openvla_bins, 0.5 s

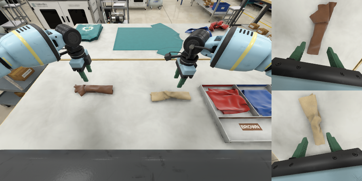R 221 -51 553, 0 61 79, 0 -79 61, 56. L -263 -86 579, 0 62 79, 0 -79 62, 64. Base. Head 0 52. Camera 1361, 0 -62 -79

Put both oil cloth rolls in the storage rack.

121 158 155 128 128 128 165 118 152 163 128 128 128 156 128 128 128 128 128
